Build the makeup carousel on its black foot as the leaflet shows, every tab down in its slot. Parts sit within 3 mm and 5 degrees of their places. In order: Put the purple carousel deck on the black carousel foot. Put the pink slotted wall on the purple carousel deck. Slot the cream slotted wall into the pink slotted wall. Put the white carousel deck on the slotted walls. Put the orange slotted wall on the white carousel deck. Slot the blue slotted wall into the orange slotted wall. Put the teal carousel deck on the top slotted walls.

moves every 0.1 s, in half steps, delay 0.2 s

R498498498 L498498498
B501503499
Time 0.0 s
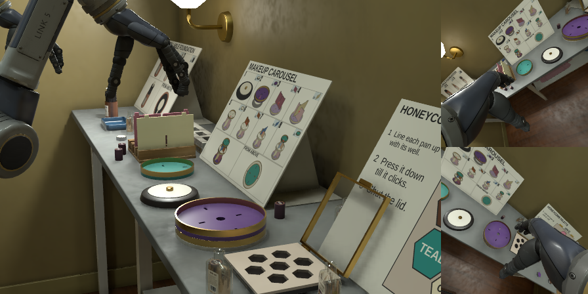C515 R468542488500600500593500537096t515488623i521606624m504606625r487607622l472604602e413559462 L392544572500600500407500463096t515512623i521394624m504394625r487393622l472396602e329559564

B504509497
B508518495
B512528493
B515537490
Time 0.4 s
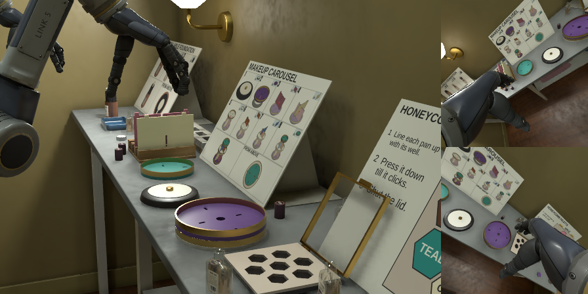C515 R468542489500600500593500537096t515488623i521606624m504606625r487607622l472604602e413559463 L393544574500600500407500463096t515512623i521394624m504394625r487393622l472396602e330559566

B518544488
B521550486
B523554485
B524557484
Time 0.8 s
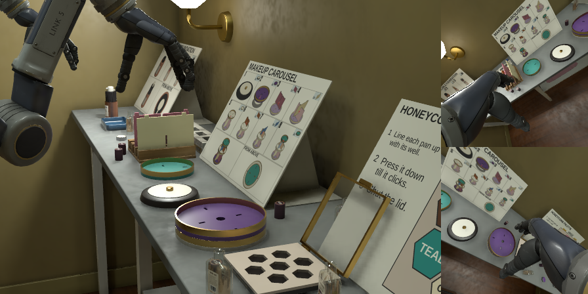C515 R469542505500600500594500534096t515488623i521606624m504606625r487607622l472604602e414559478 L397544592500600500406500466096t515512623i521394624m504394625r487393622l472396602e333559582

B525559483
R498500496 B525559483
B524558484
B523555485
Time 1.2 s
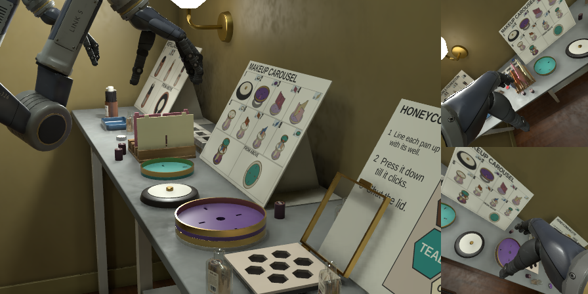C515 R473542526500600500596500529096t515488623i521606624m504606625r487607622l472604602e416559501 L405544616500600500404500471096t515512623i521394624m504394625r487393622l472396602e341559610

B522551485
B519546487
B516539489
B513531491
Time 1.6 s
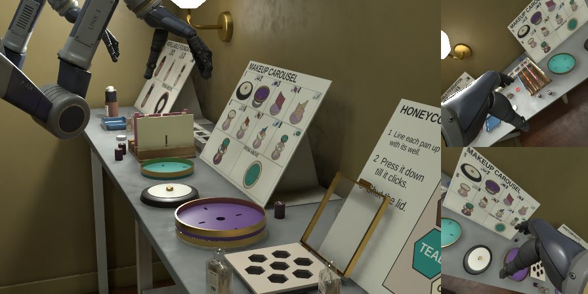C515 R477542546500600500597500524096t515488623i521606624m504606625r487607622l472604602e420559524 L414544639500600500403500475096t515512623i521394624m504394625r487393622l472396602e349559636

B510523494
B505514497
hold
hold
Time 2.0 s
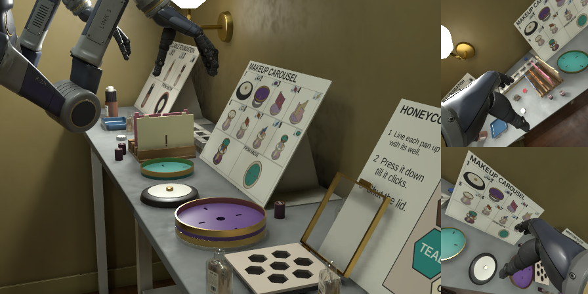C515 R480542556500600499598500522096t515488623i521606624m504606625r487607622l472604602e422559537 L418544651500600500403500478096t515512623i521394624m504394625r487393622l472396602e355559652

hold
hold
hold
hold
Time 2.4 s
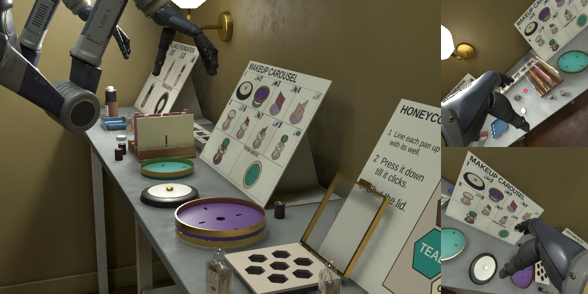C515 R479542555500600500598500522096t515488623i521606624m504606625r487607622l472604602e422559538 L418544651500600500402500478096t515512623i521394624m504394625r487393622l472396602e355559653

hold
hold
hold
hold
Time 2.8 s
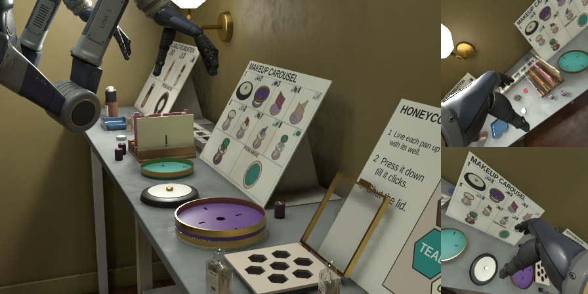C515 R480542556500600500598500522096t515488623i521606624m504606625r487607622l472604602e422559539 L418544652500600500403500478096t515512623i521394624m504394625r487393622l472396602e355559653

R512510479t500505501i500495501m500494500r500494500l500496502e494502503
R528520458t500511501i500488501m500488500r500488500l500491505e487502507
R539536441500500504500t500511501i500487501m500488500r500488500l500492504e494506499
R546548430499500508500t500513500i500488500m500488500r500488500l501494503e511510483
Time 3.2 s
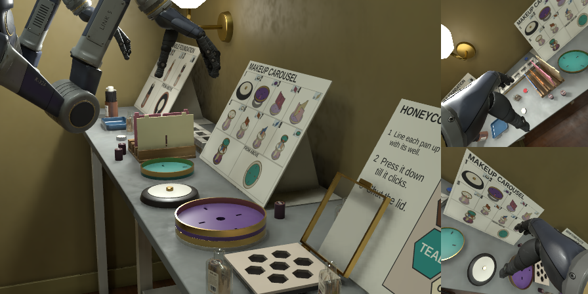C515 R482544553500600500598500522096t515491624i521602625m504603625r488603622l472602604e422559539 L418544651500600500403500478096t515512623i521394624m504394625r487393622l472396602e355559653

R550554426497502512500t500512500i500489500m500488500r500488500l501492503
R552554426497502516500t500512500i500489500m500488500r500488500l500492502
R552556428496502518500t500513500i500489500m500488500r500488500l500490502
R550554428496502518500t500511500i500489500m500488500r500488500l500487500
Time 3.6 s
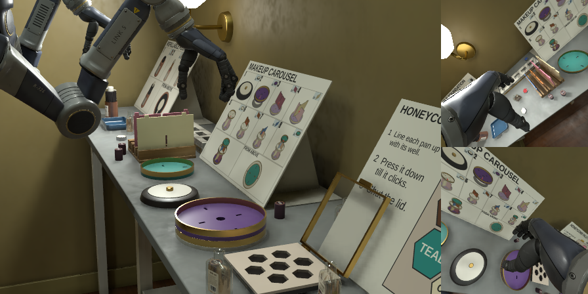C515 R492554539492600498597508521065t515507624i521586626m504587625r488587622l473592608e423561536 L418544651500600500403500478096t515512623i521394624m504394625r487393622l472396602e355559653

R548556428496502520500t500510500i500488500m500488500r500488500l500488500
R546558430496502520500t500509500i500487500m500488500r500488500l500489500
R548562430496502518500t500509500i500489500m500489500r500489500l500488500
R550564434497502516500t500510500i500494500m500495500r500495500l500490500
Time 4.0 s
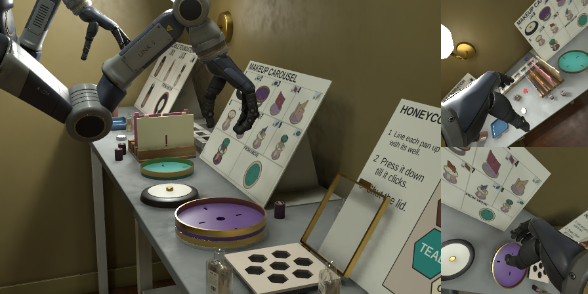C515 R503567523477597496595524520037t515520624i521572626m504572625r488572622l472576609e432560528 L418544651500600500403500478096t515512623i521394624m504394625r487393622l472396602e355559653

R547566438497502514500t500500499m500499500r500496500l500494500
R545566444497502510500t501508498i500494498m500497499l500497500
R542562451497502506500t500502500i500499500m500498500
R536556459t500506499i500496499m500498499
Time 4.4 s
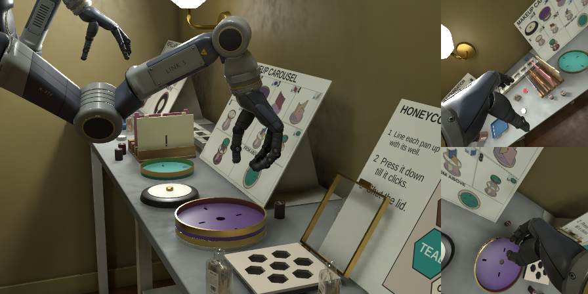C515 R513581509465593494592536518022t515527624i521563626m504565625r488564622l472566609e440559519 L418544651500600500403500478096t515512623i521394624m504394625r487393622l472396602e355559653

R522546474t501513496i500494498m500497498
R507534489t500500501i500501500m500499500
R500518496t500501500i499500500
Rt500504499i500499500m500498500
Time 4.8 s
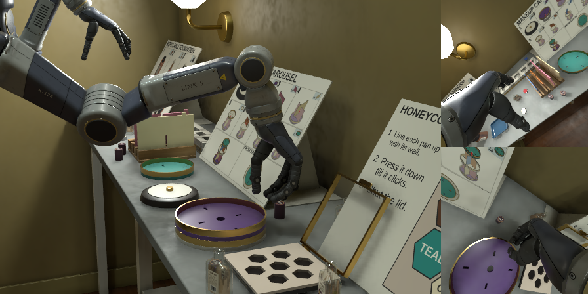C515 R520593502462592493591538517007t516538622i521557624m504561624r488563622l472565609e444558512 L418544651500600500403500478096t515512623i521394624m504394625r487393622l472396602e355559653

Rt499496501i500503501m500501501
hold
Rm500502501
Rt500497501
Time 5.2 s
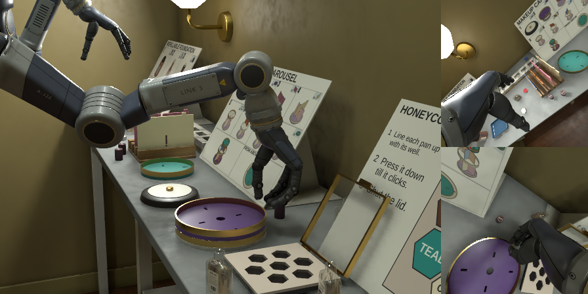C515 R520595502463593493591538517009t515536623i521560625m504561625r488563622l472565609e443559511 L418544651500600500403500478096t515512623i521394624m504394625r487393622l472396602e355559653

hold
R496498498
hold
hold
hold
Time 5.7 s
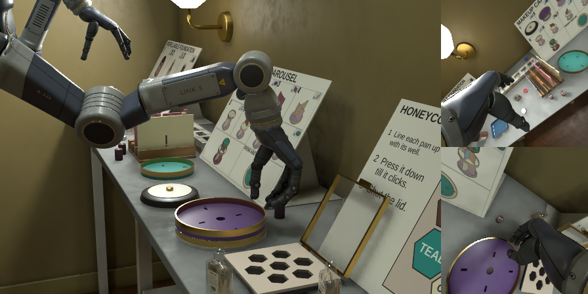C515 R520594502463593493591537517016t515531625i521562625m504562626r488563622l472565609e443559511 L418544651500600500403500478096t515512623i521394624m504394625r487393622l472396602e355559653

R502516500e500498504
R506534501
R504538500
R500534496
R498520496
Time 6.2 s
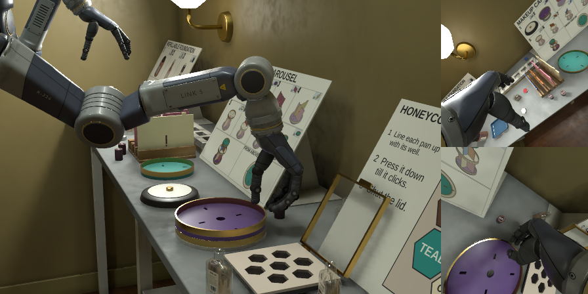C515 R520598503463593493591538517017t515531625i521562625m504562626r488563622l472565609e443559512 L418544651500600500403500478096t515512623i521394624m504394625r487393622l472396602e355559653

R498506498
hold
hold
Rt500506500i500495500m500494500r500494500l500495500
hold
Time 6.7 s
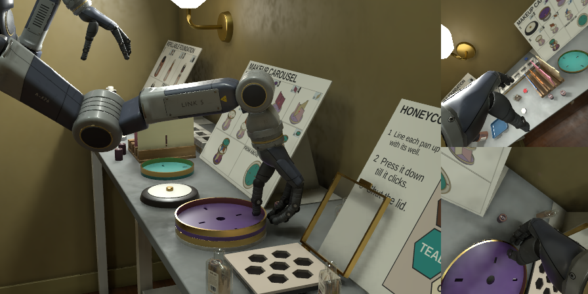C515 R521603502463593493591538517017t515531625i521562625m504562626r488563622l472565609e442561511 L418544651500600500403500478096t515512623i521394624m504394625r487393622l472396602e355559653

Rt500506500i500494500m500494500r500494500l500495500
Rt500505500i500494500m500494500r500494500l500494500
Rt500505500i500494500m500494500r500494500l500495500
Rt500505500i500498500l501495500
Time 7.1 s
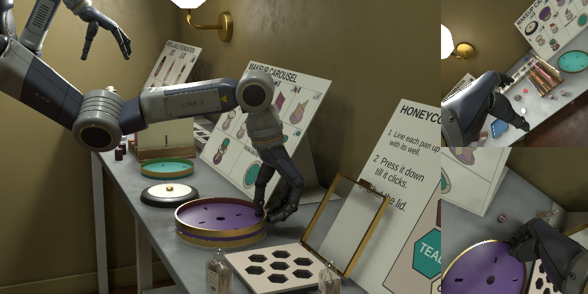C515 R521603502463593493591538517005t515537625i521557626m504556626r488556622l472559609e442561511 L418544651500600500403500478096t515512623i521394624m504394625r487393622l472396602e355559653

R498494498t501505498i500497498m500499498r500495499l501494500
R498488498t501512495i500494497m500498498
R498478498t502518492i499490496m500496497
R496468500i499489496m500495498r500499500
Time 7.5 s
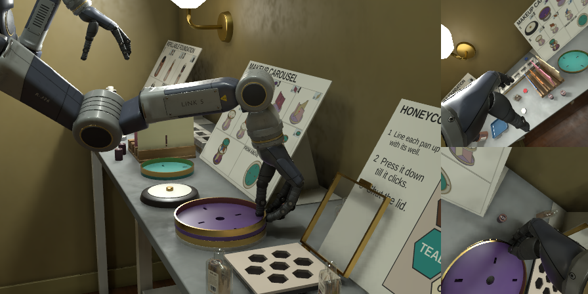C515 R521602502463593493591538517000t515539625i521555626m504553626r487550622l472552610e442561511 L418544651500600500403500478096t515512623i521394624m504394625r487393622l472396602e355559653

R496464500t502517493m501494497
R498466498
R500476498
R498488498
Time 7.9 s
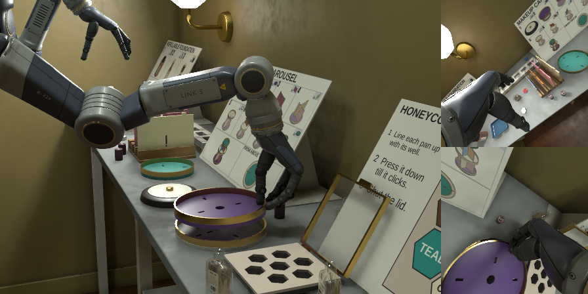C515 R521596503464593493591537517000t515541624i521554625m504553625r487548621l473550609e443559512 L418544651500600500403500478096t515512623i521394624m504394625r487393622l472396602e355559653

hold
hold
R489494511
R480488528
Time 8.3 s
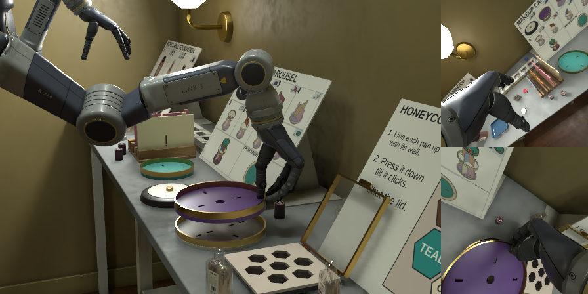C515 R521594502463593493591537517000t515540624i521554625m504553625r487548621l473550609e444558512 L418544651500600500403500478096t515512623i521394624m504394625r487393622l472396602e355559653

R468486549500504502500
R458488565500508502500
R454488574500510502500
R451490580500510502500e460512545
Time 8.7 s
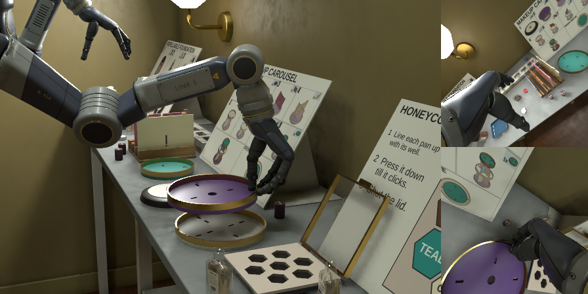C515 R516592511463593494591537515000t515540624i521554625m504553625r487548621l473550609e441560516 L418544651500600500403500478096t515512623i521394624m504394625r487393622l472396602e355559653

R447498578500510502500e458512543
R446506572500512504500
R446512570500512504500
R448516568500510502500
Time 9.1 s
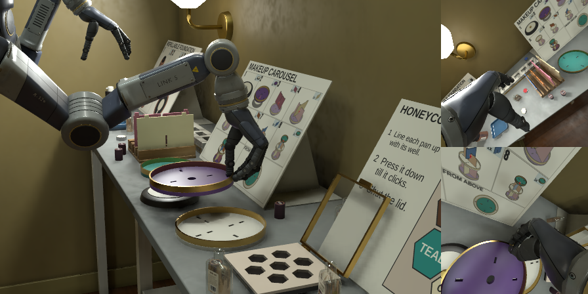C515 R505591528462593496592538508000t515540624i521554625m504553625r487548621l473550609e431564525 L418544651500600500403500478096t515512623i521394624m504394625r487393622l472396602e355559653

R457518557500506502500
R466516545500504502500
R480520526
R489522511
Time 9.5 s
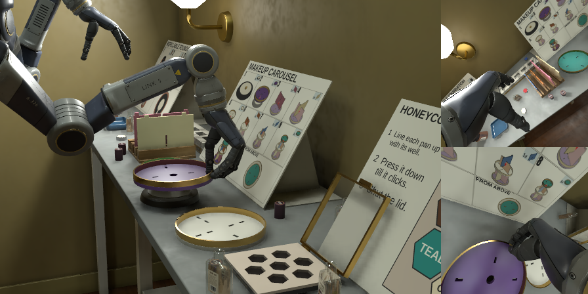C515 R495595542461592498592539501000t515540624i521554625m504553625r487548621l473550609e422568530 L418544651500600500403500478096t515512623i521394624m504394625r487393622l472396602e355559653

R496514502
hold
hold
hold
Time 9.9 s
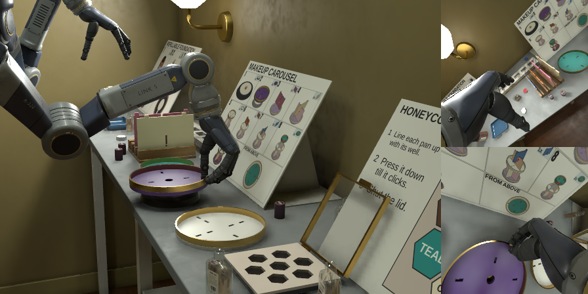C515 R493599545461592498592539501000t515540624i521554625m504553625r487548621l473550609e419570530 L418544651500600500403500478096t515512623i521394624m504394625r487393622l472396602e355559653

R498504500502500502500
R500510500
R500512498
R500510498
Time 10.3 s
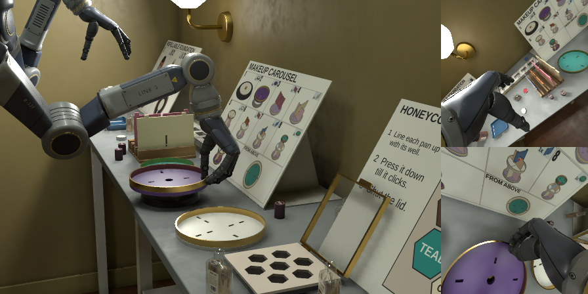C515 R493599545460592499592540501000t515540624i521554625m504553625r487548621l473550609e419570530 L418544651500600500403500478096t515512623i521394624m504394625r487393622l472396602e355559653

R500510498
R498510498
hold
R498500500
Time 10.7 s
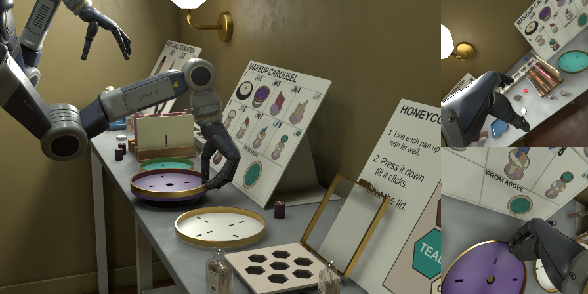C515 R493602545460592499592540501000t515540624i521554625m504553625r487548621l473550609e419571530 L418544651500600500403500478096t515512623i521394624m504394625r487393622l472396602e355559653

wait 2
Rt500513495i499492497m500496498 Lt500496501i500504501m500504500r500504500l500503502
Rt500504498i500497499m500498499 Lt500489501i500512501m500512500r500512500l500509505
Rt500499500i500501500m500501500r500501500l500501500 Li500513501m500512500r500512500
Rt500498500i500502500m500503500r500503500l500503500 Lt500487500i500512500m500512500r500512500l501509504
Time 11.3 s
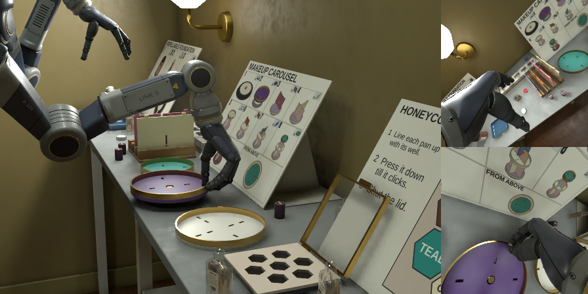C515 R493603546460592499592540501000t515540624i521554625m504553625r487548621l473550609e418571529 L418544651500600500403500478096t515511623i521395625m504394625r487394622l472396603e355559653

Rt500498500i500504500m500504500r500504500l500504500 Lt500488500i500511500m500512500r500512500l501510503
Rt500497500i500504500m500505500r500505500l500505500 Lt500487500i500511500m500512500r500512500l501510502
Rt500494500i500506500m500507500r500511500l501509500 Lt500486500i500511500m500512500r500512500l500512501
Rr500511500l500509500 Lt500488500i500511500m500512500r500512500l500512500
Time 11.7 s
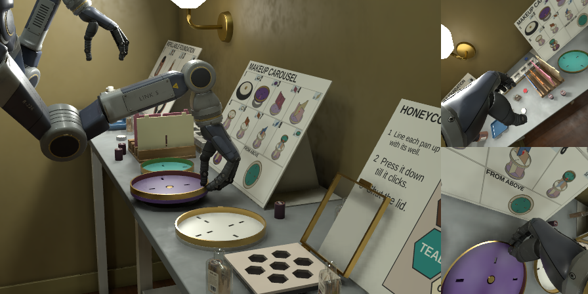C515 R493603546460592499592540501004t515538624i521556626m504556625r487551621l473553609e418571529 L418544651500600500403500478070t515496624i521412626m504410625r488410622l473408608e355559653

Rm500503500l500506500 Lt500490500i500512500m500512500r500512500l500512500
Rl499505500 Lt500491500i500513500m500512500r500512500l500512500
Lt500491500i500512500m500512500r500512500l500511500
Lt500490500i500506500m500505500r500505500l500505500
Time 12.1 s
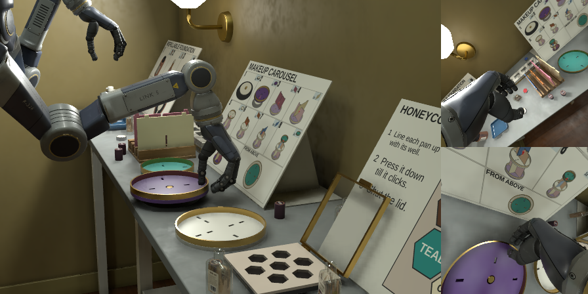C515 R493602546460592499592540501015t515532624i521562625m504562625r487562621l473562609e418571529 L418544651500600500403500478040t515481624i521426626m504426625r488425622l473424609e355559653

Lt500497500i500504500m500505500r500504500l500504500
Lt500496500m500502500
Lt500498499i500503499
Lt500492498i500504498m500503499
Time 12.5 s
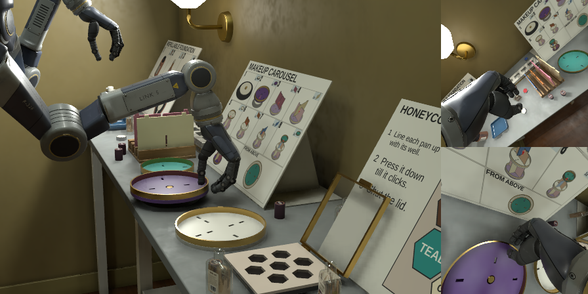C515 R493602546460592499592540501016t515532624i521562626m504562625r487563621l472565609e418571529 L418544651500600500403500478020t515471625i521437626m504436625r488435622l473433609e355559653

R498496498 L502500496500502500500t500499500i500499500m500500499
R498480496 L519508490500516500500m500499500e494494503
R501462494 L542518483500534500500m500499500e485486507
R511452483 L556522479500548500500e487474513
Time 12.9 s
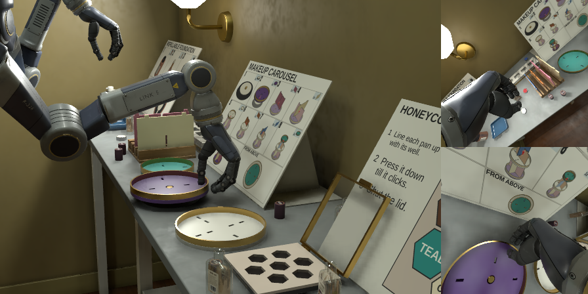C515 R493602546460592499592540501016t515532624i521562626m504562625r487563621l472565609e418571529 L419544651500600500402500478012t515466623i521440624m504439625r488437622l473435609e355559653

R521448468500498500500 L562522477500558498500e492464519
R530442450500494498500 L562522475500562498500e510468519
R537434437500492498500 L558524475500562498500e535482513
R542430431502492498500 L552528474500562498500
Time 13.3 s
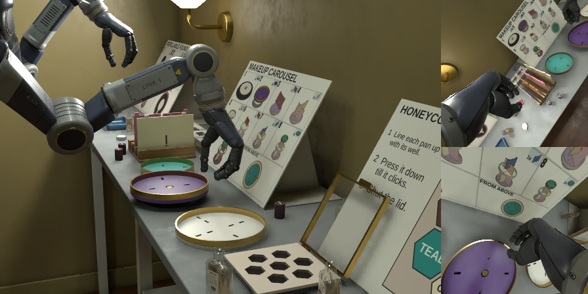C515 R495593542460592499592540501016t515532624i521562626m504562625r487563621l472565609e423567530 L430549648499600500401499512016t515469624i521437626m504438625r488437622l473435609e353553656

R544434431502492498500 L548532474500562498500
R544436433500492498500 L546534476500562498500
R542436433500490498500e554446477 L544536478500562500500
R542434429500490496500 L544542478500562500500
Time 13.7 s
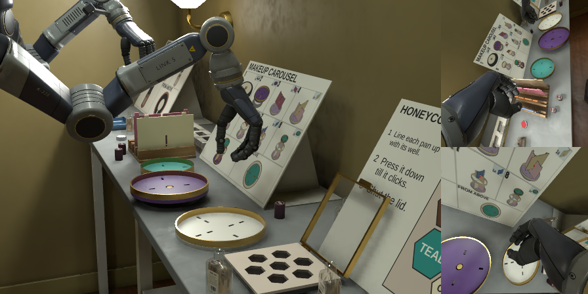C515 R505579528462592497592538507016t515532624i521562626m504562625r487563621l472565609e434559527 L442555643500600500417500556016t515469624i521437626m504438625r488437622l473435609e362551657

R542436427500492496500 L546546478500562498500
R538440429500492498500 L544546480500556498500
R532444434500494498500 L538544481500548498500e559484491
R522458450500496498500 L523542488502532500500
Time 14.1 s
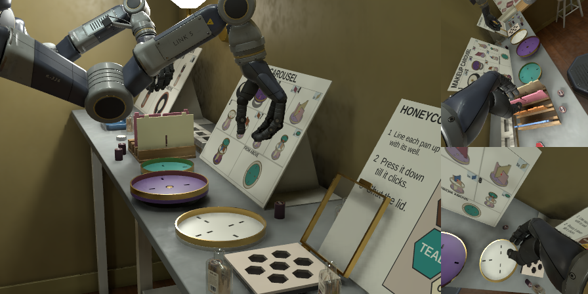C515 R515565513464593495592537514016t515532624i521562626m504562625r487563621l472565609e446548520 L452565638500600500451500587016t515469624i521437626m504438625r488437622l473435609e376550656

R513472467 L509536493502516500500
R505484484 L500520496500506498500
L498506498500502498500
L498498500
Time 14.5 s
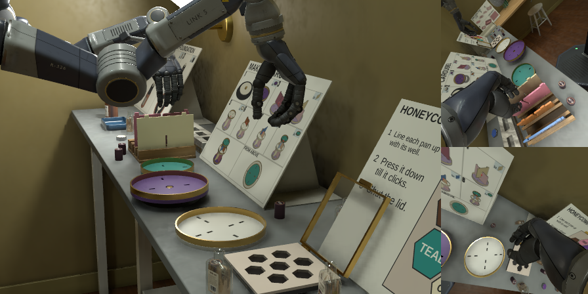C515 R520556502464593494592536517016t515532624i521562626m504562625r487563621l472565609e452539513 L458574636499600500475500597016t515469624i521437626m504438625r488437622l473435609e385549654

hold
R498500498
hold
hold
L496496498
